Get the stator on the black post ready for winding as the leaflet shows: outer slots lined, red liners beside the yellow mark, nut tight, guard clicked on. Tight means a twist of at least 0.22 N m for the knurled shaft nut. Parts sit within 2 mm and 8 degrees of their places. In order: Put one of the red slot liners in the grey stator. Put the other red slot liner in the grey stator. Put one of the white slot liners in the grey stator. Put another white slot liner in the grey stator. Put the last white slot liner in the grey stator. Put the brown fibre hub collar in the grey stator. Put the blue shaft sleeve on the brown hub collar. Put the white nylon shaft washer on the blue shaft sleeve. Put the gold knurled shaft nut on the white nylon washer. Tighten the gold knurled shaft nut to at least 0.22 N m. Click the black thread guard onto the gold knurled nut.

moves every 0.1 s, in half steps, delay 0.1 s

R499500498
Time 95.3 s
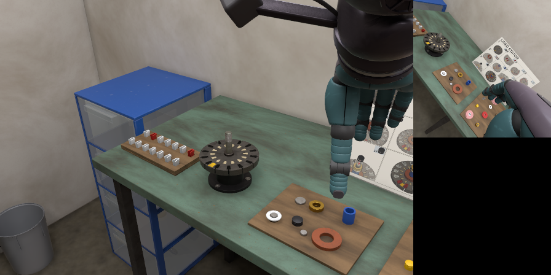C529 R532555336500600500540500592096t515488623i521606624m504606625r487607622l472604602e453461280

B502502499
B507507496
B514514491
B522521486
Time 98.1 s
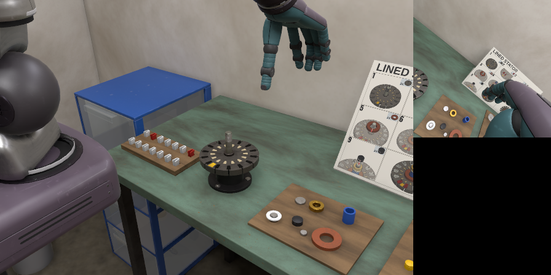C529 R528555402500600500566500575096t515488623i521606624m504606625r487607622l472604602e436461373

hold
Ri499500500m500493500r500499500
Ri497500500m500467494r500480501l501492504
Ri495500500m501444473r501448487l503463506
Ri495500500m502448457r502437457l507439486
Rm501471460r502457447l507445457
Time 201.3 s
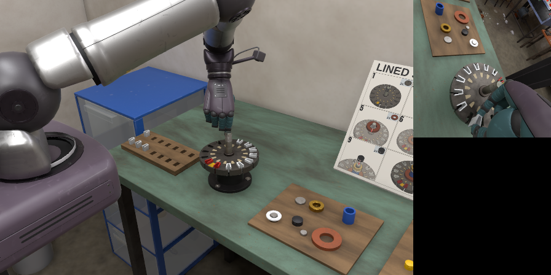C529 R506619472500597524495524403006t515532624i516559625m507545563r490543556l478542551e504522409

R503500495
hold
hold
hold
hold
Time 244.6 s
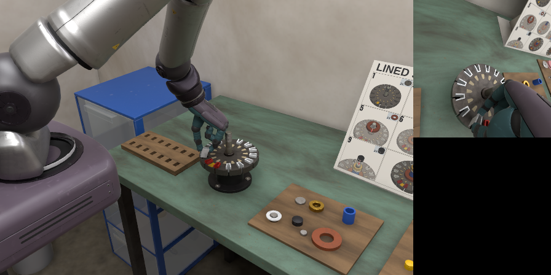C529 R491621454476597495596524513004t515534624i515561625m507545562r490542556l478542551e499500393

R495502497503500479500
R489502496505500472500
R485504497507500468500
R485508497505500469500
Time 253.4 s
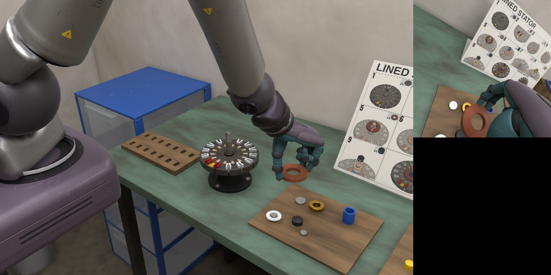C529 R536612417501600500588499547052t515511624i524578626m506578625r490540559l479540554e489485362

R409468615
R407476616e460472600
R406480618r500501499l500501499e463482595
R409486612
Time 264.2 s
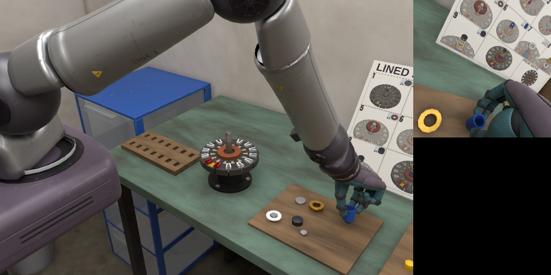C529 R568635410500600500588500547018t515527625i524560626m506561626r490540564l479539557e507511361

R461392528i499493498
R440392544t501511498r500500497
R422404554t502511497r500500497l500500498
R410418564t502513497i498493498l500500498
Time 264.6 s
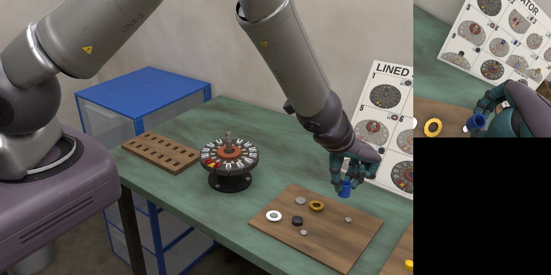C529 R564620413500600500588500547018t515527624i524560626m506561625r490540561l479540555e499496367

R401434569t502515496i498492497m500494497r500501497l500500498
R398448574l500501498
R395458577
R393464578r500501499
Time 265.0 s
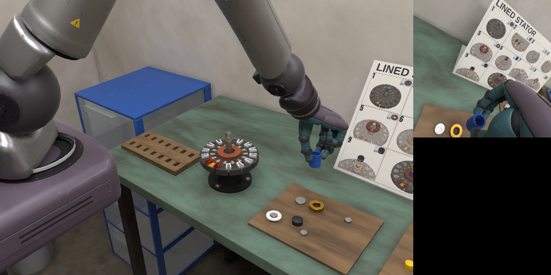C529 R549608424500600500588500547018t515528624i524560626m507560625r490541558l479540552e488483377

R390470578
R387476581e439468558
R387482581m499494498r499501499l500501499e445474555
R389488579e449482554
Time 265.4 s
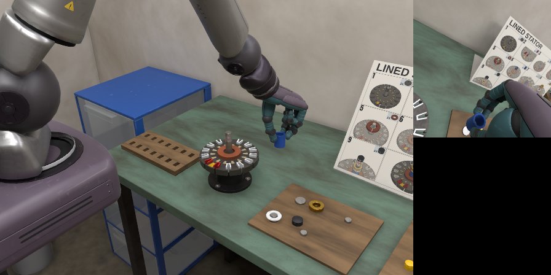C529 R532603437500600500588500547018t515528624i524560626m507560625r490542557l478541551e477476387

R392494577
R398498572
R413502559
R434504543
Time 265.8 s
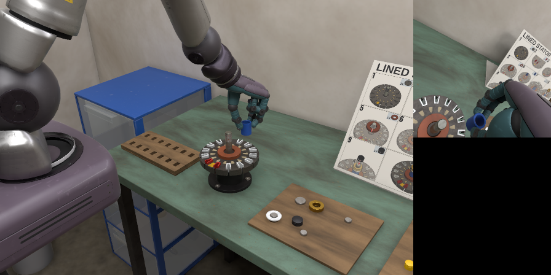C529 R514602450500600500588500547018t515528624i524560626m506560625r490542556l478542551e470474396

R455506528
hold
R488502505
R496500501
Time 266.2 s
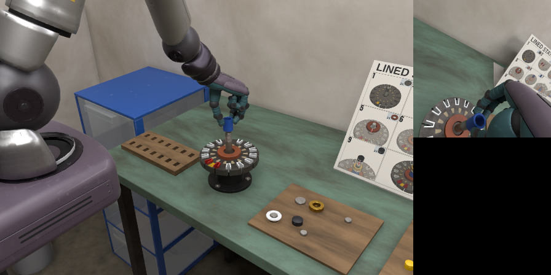C529 R506603456500600500588500547018t515528624i524560626m506560625r490542556l478542551e468474400

hold
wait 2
R500500497
hold
R503504495506500500500
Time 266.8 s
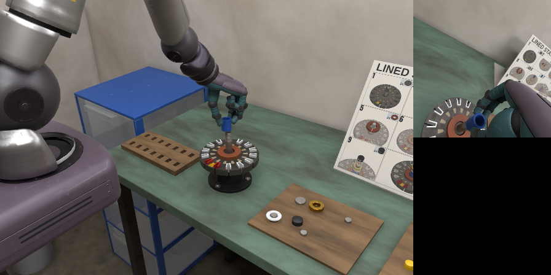C529 R505603457500600500588500547018t515528624i524560626m506560625r490542556l478542551e468474400

R508506493510500502500
R506510492
R503514495
R500522497
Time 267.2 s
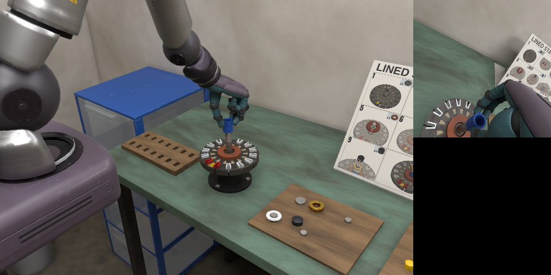C529 R506604456499600503588499547018t515528624i524560626m506560625r490542556l478542551e470475399

R499532498t503515496i498491497m500495498r500501500
R499546498
R499554498
R500554497
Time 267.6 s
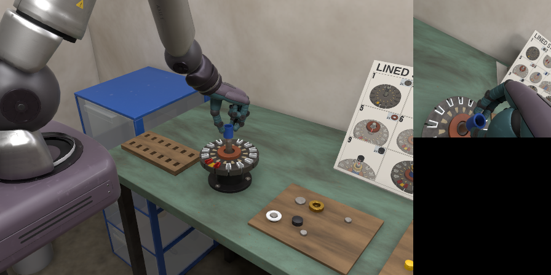C529 R506609456499600504588499547018t515528624i524560626m506560625r490543556l478542551e475478400

R500546497
R500534497e537532503
R500522497e528524499
R500512497e517514498
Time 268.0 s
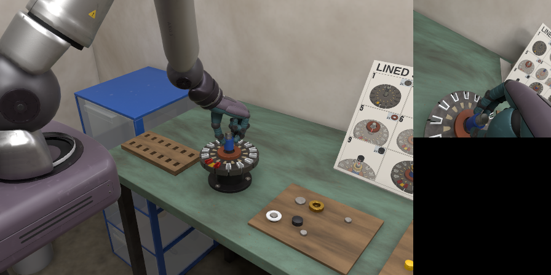C529 R506617456499600504588499547018t515528624i524560626m506560625r490543556l478542551e482485402

Rt502510498i499493498m500497499
hold
hold
Rt502511497
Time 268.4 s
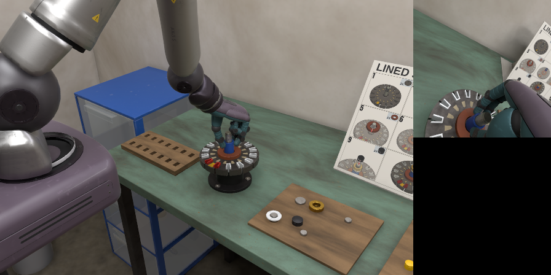C529 R506618456499600504588499547018t515527624i524560626m506560625r490543556l478542551e484487402

hold
R500500497
hold
hold
R500500497
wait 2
Rt500505499i499496499m500499500
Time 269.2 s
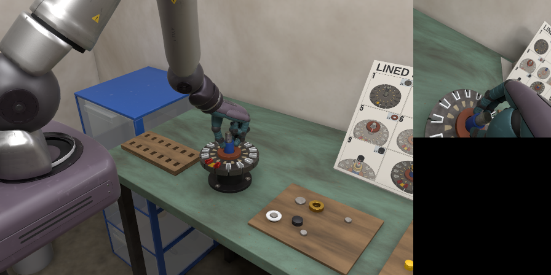C529 R506618456499600504588499547018t516527624i524560626m506560625r490543556l478542551e484487402

Rt499500500i500499500m500501500
R500498497501498502500t500498500i500502500m500502500
R500494497t500496500i500504500m500504500
R500476497t500491500i501514500m500512500r500499502l500499501
R500456494t500491500i500513500r500500504l501497503
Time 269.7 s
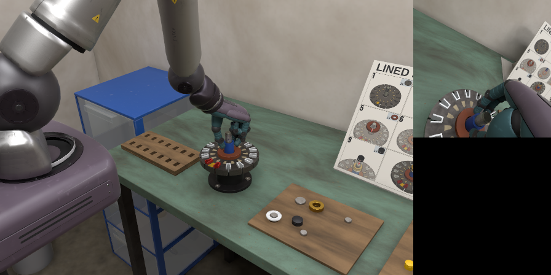C529 R507618456498600504588500548023t515524625i524562626m506562625r490543556l478542551e485487402

R511442472499500498500t500497500i499509500r500499504l500499504
R524444445t500501500r500498506l501498504
R542462417t500503500r500498505l501499506
R555486395497500500500i500499500r500499504
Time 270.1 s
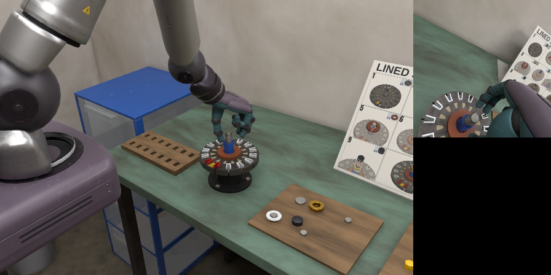C529 R508611453499600504588499548040t515518625i524574626m506573626r490542561l478540554e478480398

R561508387l500500503
R559522384496500498500r500500502e542516414
R554536388l500500501e552530410
R549546392496502498500e558542411
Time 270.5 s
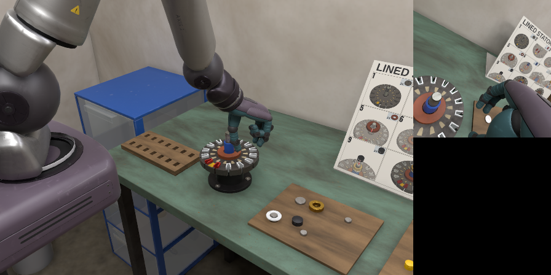C529 R517610436499600502588500548038t515520625i524573626m506573626r490541565l479539559e481479385

R546564400e566558414
R541578412
R532592430
R524594448499500498500
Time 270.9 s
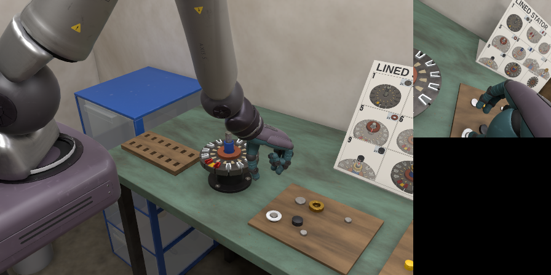C529 R525620420499600500588500547038t515520625i524573626m506573626r490540566l479539560e491487371

R514582467
R507560484
R502538493
R500520497
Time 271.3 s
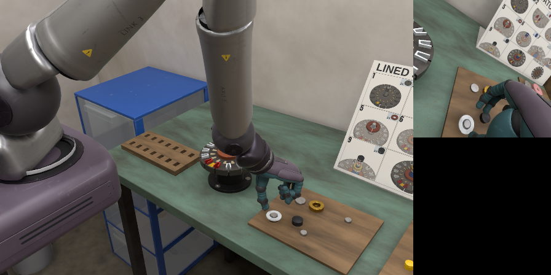C529 R529632413500600500588500547038t515520625i524573626m506573626r490540566l479539560e501500365

hold
hold
hold
hold
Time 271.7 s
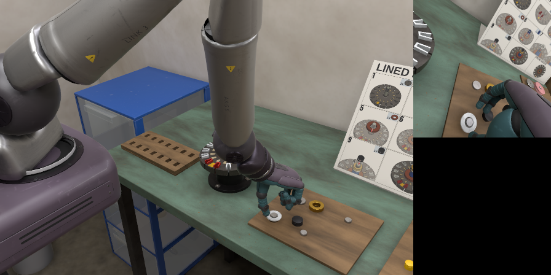C529 R529636413500600500588500547038t515520625i524573626m506573626r490540566l479539560e503503364

hold
hold
R496498501
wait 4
Rt500499500i500502500
Rt499493501i498510501m499491495
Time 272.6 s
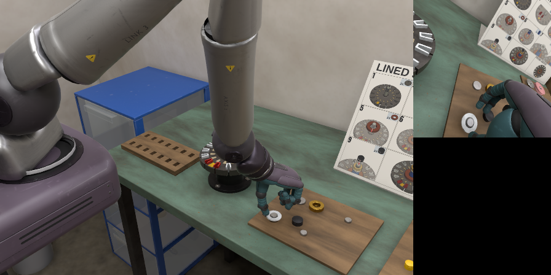C529 R529636413500600500588500547038t515520625i524573626m506573626r490540566l479539560e503503365

Rt500481501i496521501m499475477
Rt500473500i495527499m500473462
Rt500475498i494522497m501481458
Ri495512496m501493474
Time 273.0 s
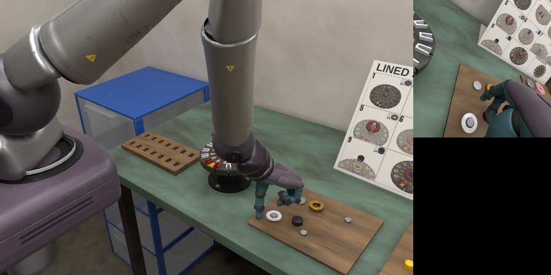C529 R529636413500600500588500547059t515498625i519598626m505546595r490540566l479539560e503503365

Rm501500487
Ri499502499m500500495
Rt500499500
R497502500t500514501i500484501
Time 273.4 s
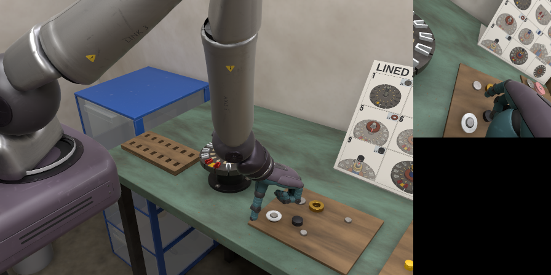C529 R529636413500600500588500547071t515489623i515606623m506544575r490540566l479539560e503503365

R496506501t500516500i499481497
R493512501t500514501i499484495
R494518500i501486483
R496524501i502490486
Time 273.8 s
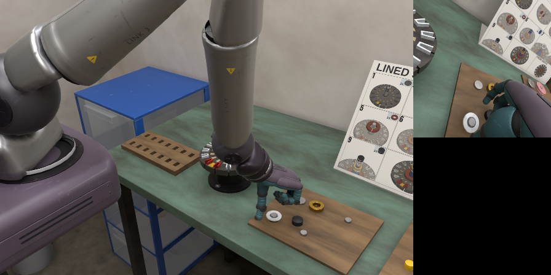C529 R528637413500600500588500547046t514504627i515586620m506543575r490540566l479539560e503504365

R498528501t500499497i500497492
R500530500t500503494i500498498e518534493
R500528500t501510486i500499499
R499524498t501511484
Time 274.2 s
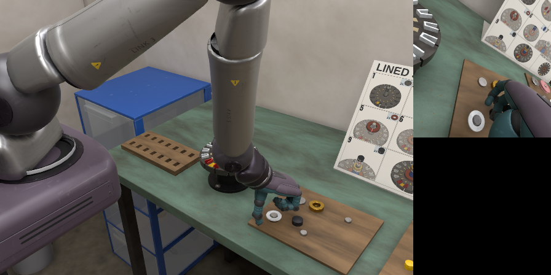C529 R528642414500600500588500547039t515507622i516578609m506543575r490540566l479539560e506508365

R499518498t500508491
R499514498t499501502i500496499m500500498r500500499l500500499
Rt500502497i500500501m500501500r500499500l501500500
Rt499500499i500498500m500500499r500500499
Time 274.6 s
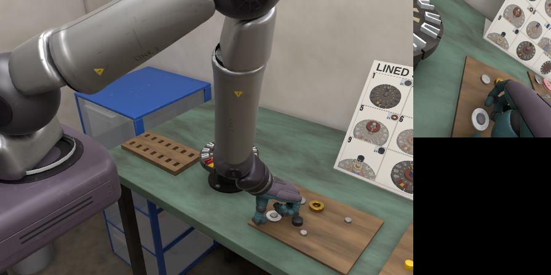C529 R529645413500600500588500547029t515516612i516575607m506543574r490540566l478539559e508512364

Rt500504496i500496499m500500498r500500498l500501498
Rt500506498i501493497m500500497r500500497l501500497
Rt501500497i500503500m500500501r500500501l500500501
Rt501499498i500497501l500500502
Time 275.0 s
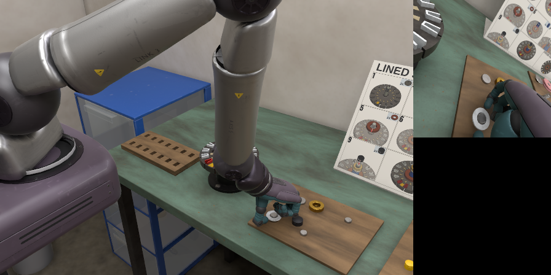C529 R529645413500600500588500547022t515521608i517570606m506544572r490540564l479539557e508512364

Rt501502499i500497502
Ri500496501
Ri501495501
Rt501505500i501495500
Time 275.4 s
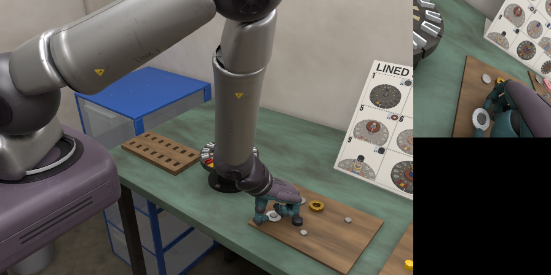C529 R529646413500600500588500547020t517522607i517569608m506543574r490540566l479539560e508512364

Ri500497500
Rt500501499i500499498r500500499l500500499
Rt500502499i500497498m500500497r500500497l500500497
Rl501500497
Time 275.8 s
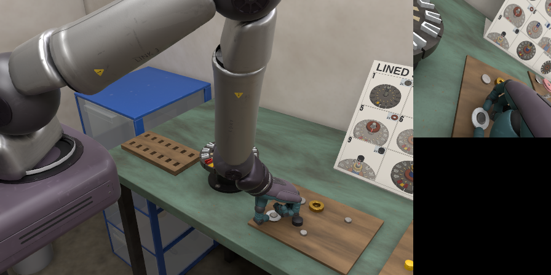C529 R529645413500600500588500547018t517523607i517567608m506543574r490540566l478539559e508512364

R497494500t500504499i501495499m500500497r500500497
R497488500m500500497r500500497l501501498
R497468500m500500497l500500498
R496444501m500500497r500500497l500500498
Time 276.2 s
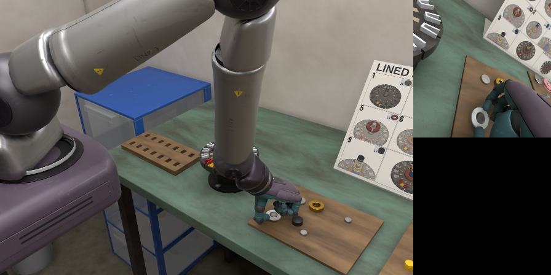C529 R529644413500600500588500547016t517524607i517567608m506544570r490540562l479540556e508512364

R492414509503500500500m500500497r500500497l500500498
R485390523505500503500
R477380544510500505500m500500497r500501498l500501498
R464384562512500508500e425402520
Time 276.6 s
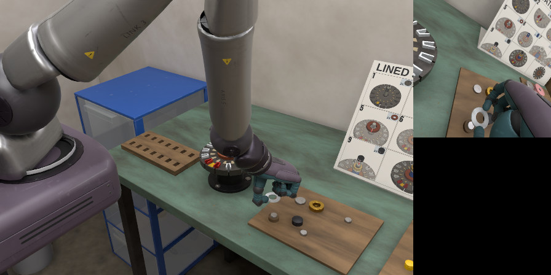C529 R528631416499600502588500547016t517525607i517567608m506544566r490540559l479540554e502500365

R452400583518500511500e438424519
R444418598522500513500m500501499r500502499l500501499e452446520
R439436610525500513500
R434452614527500513500
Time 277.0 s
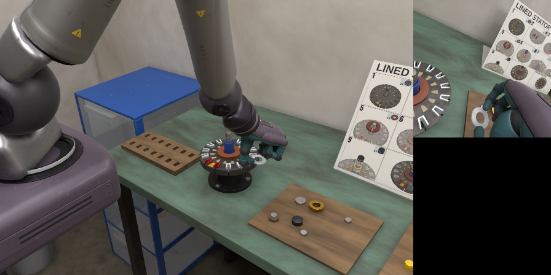C529 R520615429494599511588500547016t517525607i517567608m506544564r490542557l478541552e491486369

R433468615527500513500
R438482609525500513500
R449496588520498511500
R464504565515500508500
